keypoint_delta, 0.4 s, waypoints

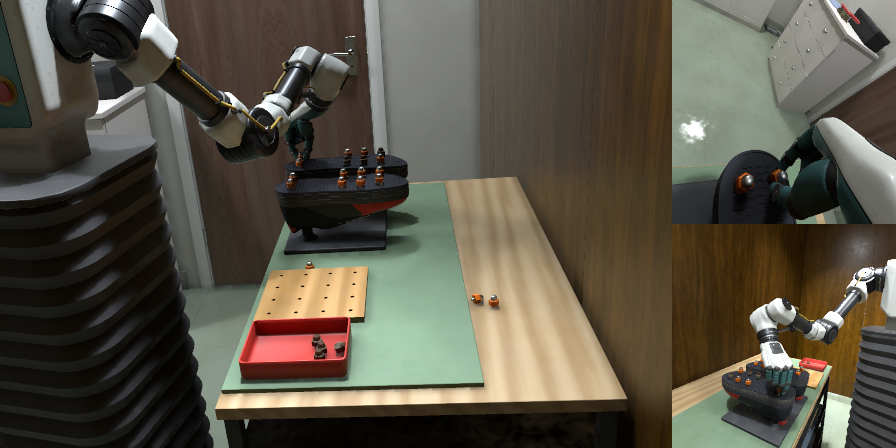R -127 474 1596, 0 100 -1, -78 0 62, 5, tips 14 32 124, 16 59 125, 7 45 63, -10 43 56, -22 41 51. Base. Camera 1439, -3 38 92, 100 9 0

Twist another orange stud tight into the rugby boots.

R501501499486499498514499506t505531487i505472487m500500499r500500500l501500500 B500500500
